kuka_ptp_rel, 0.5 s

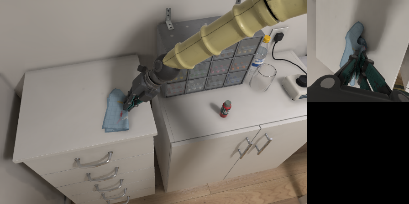R joints 139 29 8 104 13 -11 22, 839 -297 183, 49 35 -80, -65 -46 -60, 2. Torso joints 632. Camera 478 69 892, 33 -48 -81, -84 -54 -1

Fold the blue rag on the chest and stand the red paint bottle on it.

PTP_REL {A1 -0.30, A2 1.96, A3 0.69, A4 0.87, A5 -0.48, A6 1.72, A7 -1.16}
GRIP(0.0)
